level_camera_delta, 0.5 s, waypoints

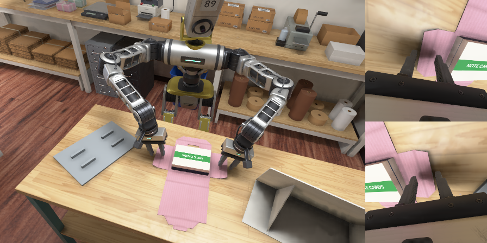R -54 717 580, 22 97 -4, -96 23 16, 38. L 227 719 534, -22 97 4, -96 -23 16, 38. Base. Camera 750, 5 68 73, 100 -7 0

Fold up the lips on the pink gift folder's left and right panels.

R512513497500500500500 L490513502500500500500 B500500500
